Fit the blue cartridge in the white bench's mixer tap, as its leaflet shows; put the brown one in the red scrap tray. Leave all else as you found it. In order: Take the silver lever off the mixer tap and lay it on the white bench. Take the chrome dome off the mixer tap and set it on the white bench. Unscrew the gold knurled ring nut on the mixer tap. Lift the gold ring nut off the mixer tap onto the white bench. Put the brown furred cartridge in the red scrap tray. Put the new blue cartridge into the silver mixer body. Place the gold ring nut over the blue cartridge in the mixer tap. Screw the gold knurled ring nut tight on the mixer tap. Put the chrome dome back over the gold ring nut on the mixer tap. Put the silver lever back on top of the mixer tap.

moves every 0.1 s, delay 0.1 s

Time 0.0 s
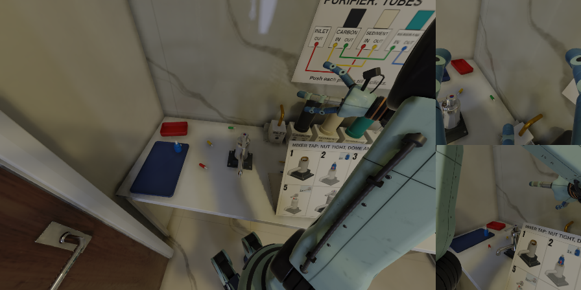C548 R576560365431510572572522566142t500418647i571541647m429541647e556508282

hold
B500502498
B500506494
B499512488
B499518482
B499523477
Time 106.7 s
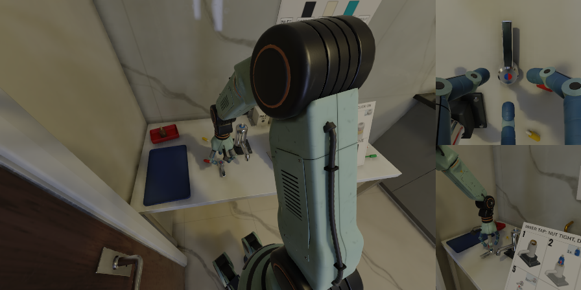C548 R506642359500600500407500535052t500465647i530517647m470517647e529518300

hold
R500500500500500500500
R500501500
R500509500
R500517500
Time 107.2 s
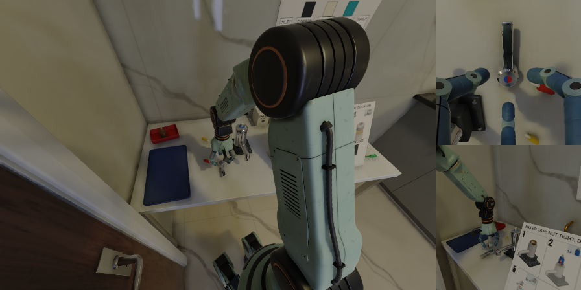C548 R506643359500600500406500535053t500465647i530517647m470517647e528519301

R500519500
R500518500t500506500i495497500m506497500
R500511500t500512500i490494500m511494500
R500504500t500512500i490494500m511494500
Rt500512500i489494500m511493500
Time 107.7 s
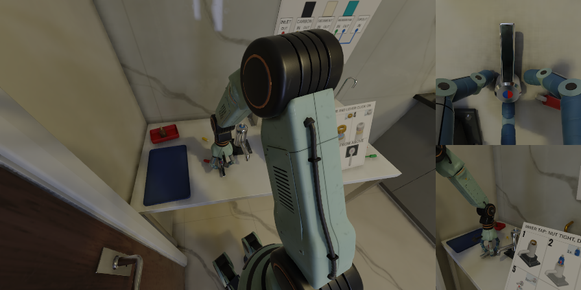C548 R506651359500600500406500535038t500473647i524514647m477514647e526522306

Rt500509500i492495500
Rt500508496i490494495m511493494
Rt500518489i477487484m524486483
Rt500528481i466481472m535480470
Rt500529482i466481473
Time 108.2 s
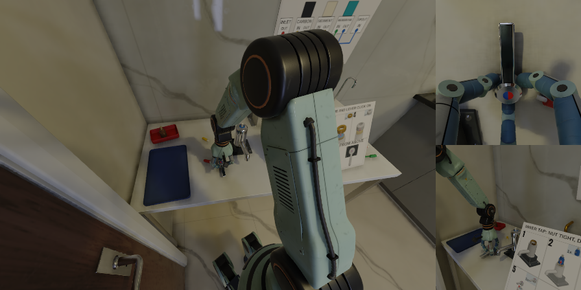C548 R506651359500600500406500535024t500479646i518510646m483510646e526522306

Rt500528483m534480473
R500498500i467481474
R500494500
R500484500
R500477500
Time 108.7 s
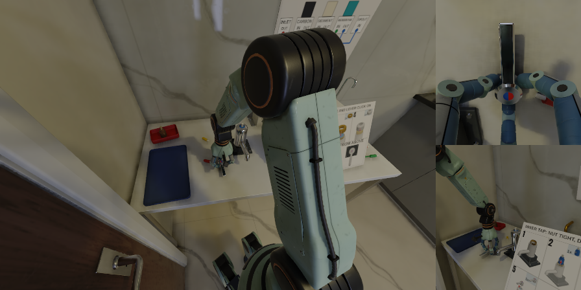C548 R506649359500600500406500535024t500480645i518510645m483510646e527522306

R500483500
R500494500t500530481i464480470m536478469
hold
hold
R503486504502500501500
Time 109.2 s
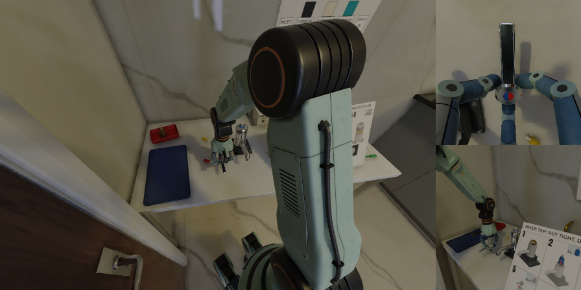C548 R506644359500600500406500535023t500480645i517510645m483510646e528519302

R508471508506500502500
R515457515514502505500
R521450522520503506500
R525448527515503504500
R526450531506503501500
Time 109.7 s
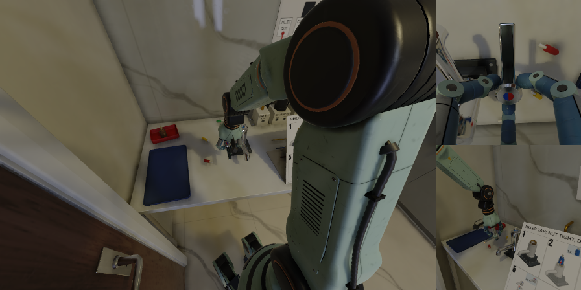C548 R513623368493597522408485536023t500480645i517510645m483510646e535511289

R528453537492503497500
R529459538481503494500
R526480534481502495500
R520502526487501497500
R511512514494501498500
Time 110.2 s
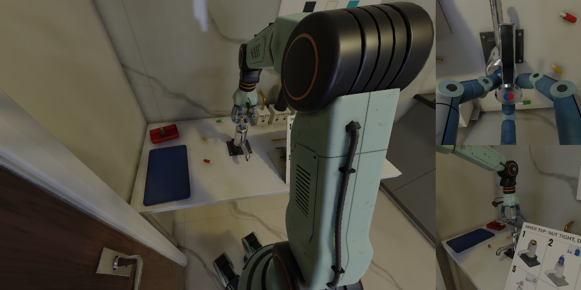C548 R528605386499600503409498542023t500480645i517510645m483510646e538516298

R503513504
R500513500
R500511499
R500506500
hold
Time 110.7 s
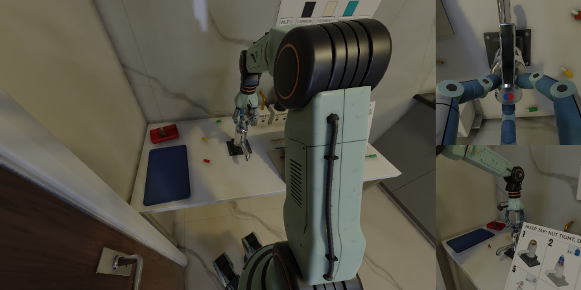C548 R530611388500600500410500543023t500481645i517510645m483510646e538520306

hold
hold
R499503500
R499505500
R500507500
R500508500
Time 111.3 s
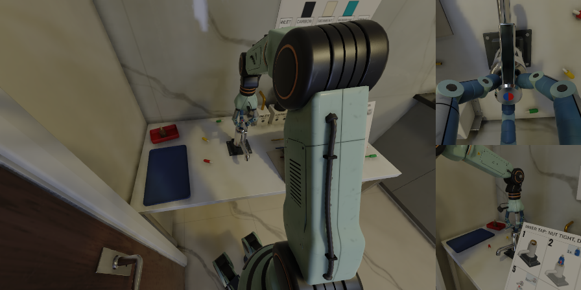C548 R530612388500600500410500543023t500480645i517510645m483510646e537520307

hold
R499505500
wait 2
R500501500
R500498500
hold
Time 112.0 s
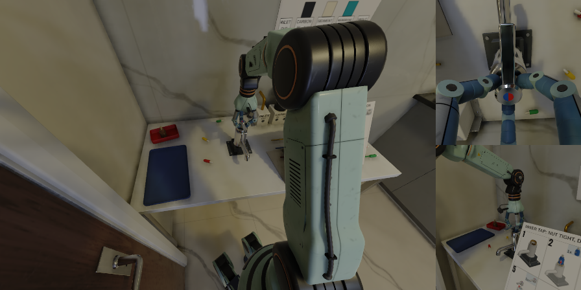C548 R530613388500600500410500543023t500481645i517510645m483510646e537520307

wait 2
R500500500t500516492i479489488m521487487
R500501500t500501500i499500500m501500500
Rt500498500i502501500m498501500
Rt500496500i503502500m497502500
Rt500489500i509505500m491505500
Rt500485500i512507500m487507500
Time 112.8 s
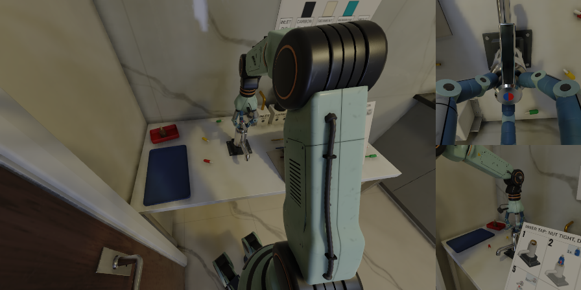C548 R530613388500600500410500543031t500477646i520512646m480512646e538520307

Rt500490501i509505501m491505501
Rt500496501
R500494500
R500482500
R500471497502500500500
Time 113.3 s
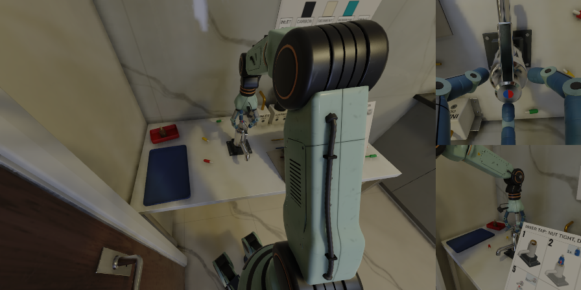C548 R530611388500600500410500543054t500465647i530517647m469518647e538520307

R501462492505499501500
R503458483509497501500t500492500i507504500m494504500
R504459471513496501500
R505463462515496502500
R507470458513497501500
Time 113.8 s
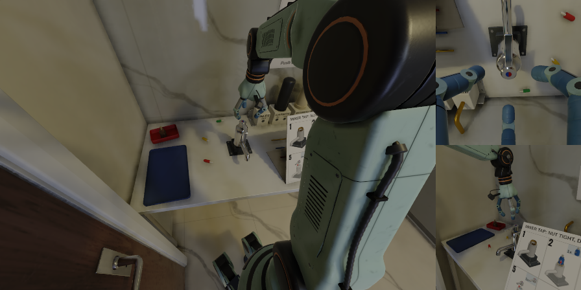C548 R531590379498599517408491538066t500458647i536521647m465521647e539510288

R507477462510497501500
R504485471507498500500
R502492482
R501497492501500500500
hold
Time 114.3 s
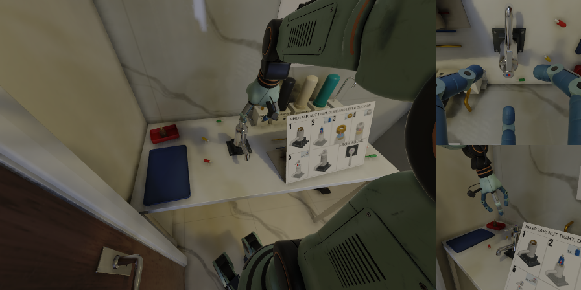C548 R534581363496595531407485533069t500457647i537521647m464521647e541505259

hold
hold
hold
hold
hold
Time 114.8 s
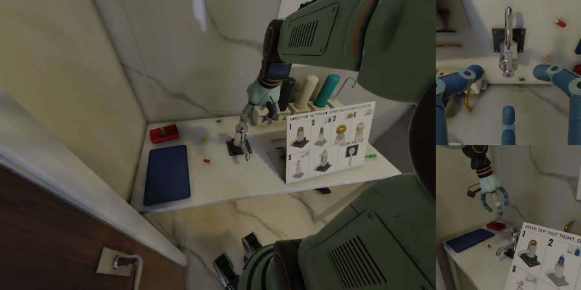C548 R534581363495595532407485533069t500457647i537521647m464521647e541505258

hold
hold
hold
hold
hold
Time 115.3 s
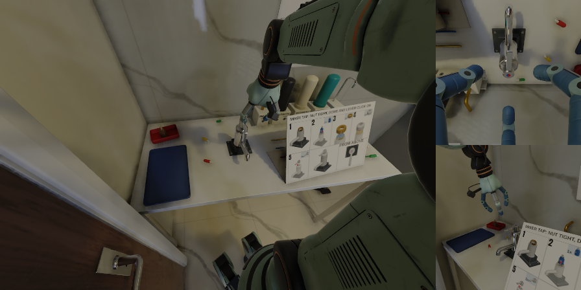C548 R534581363495595531407485533069t500457647i537521647m464521647e541505259

done
